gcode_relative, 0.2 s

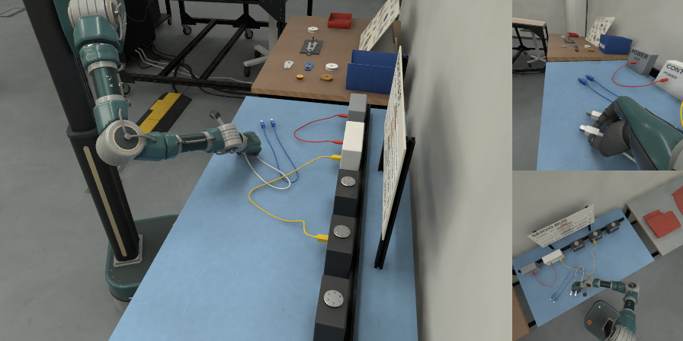R 425 -152 16, -15 46 -87, 91 40 6, 1, tips 16 34 124, 16 57 125, 6 44 73, -10 40 65, -22 39 59. Base. Camera 276 -1286 845, 13 77 -63, 98 -19 -3

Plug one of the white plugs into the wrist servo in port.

G91 G1 X0.1 Y0.0 Z9.0 A0.0 B0.0 C0.0 S0.0
M100 (thumb) 0.6 3.6 -1.7
M100 (index) 0.9 -3.1 -1.7
M100 (middle) 0.0 0.1 -1.1
M100 (ring) 0.0 0.0 -1.1
M100 (little) 1.0 0.0 -1.0
